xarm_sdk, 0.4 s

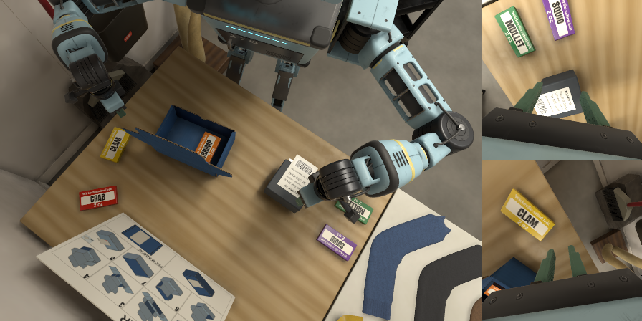R 397 -359 882, 0 0 -100, -59 -81 0, 26. L 490 270 941, -1 0 -100, 66 -75 0, 72. Base. Camera 696 90 1766, -28 -4 -96, -30 95 4
right.set_servo_cartesian([397.3, -359.4, 882.2, 179.8, 0.2, -36.4])
right.set_gripper_position(201)
left.set_servo_cartesian([489.5, 269.9, 940.7, -179.9, 0.3, 41.4])
left.set_gripper_position(560)
base.move(0.0, 0.0, 0.0)

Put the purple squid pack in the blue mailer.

right.set_servo_cartesian([397.3, -359.7, 882.4, 179.8, 0.2, -36.4])
left.set_servo_cartesian([536.3, 349.2, 921.9, -179.7, -0.1, 57.8])
